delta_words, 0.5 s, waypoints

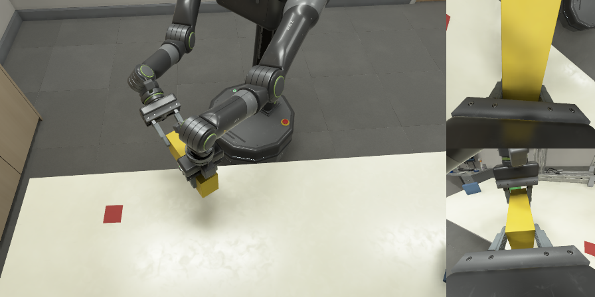R -135 742 519, 52 37 -77, -83 0 -56, 54. L -55 769 401, 0 100 0, 83 0 56, 54. Camera 1666, 0 84 54, 100 0 0

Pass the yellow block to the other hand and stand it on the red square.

R right 0 tipaway 0 close 10 L right 0 tipaway 0 open 38
